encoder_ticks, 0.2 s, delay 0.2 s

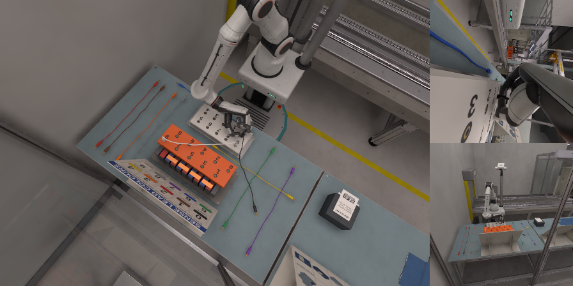R joints 22 29 125 -90 -96 -13, 479 95 56, 53 66 -52, -74 67 9, 0, tips 21 51 154, 26 80 158, 9 64 89, -14 62 79, -31 59 72. Torso joints 524. Base. Camera 942 166 1113, -32 -14 -94, -54 84 5
2299,2381,3473,1018,953,1904,0,21,51,154,26,80,158,9,64,89,-14,62,79,-31,59,72,524,0,0,2048

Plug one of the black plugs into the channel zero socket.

2299,2381,3472,1019,953,1904,13,24,42,155,25,92,156,9,61,100,-14,60,86,-30,56,79,524,0,0,2048
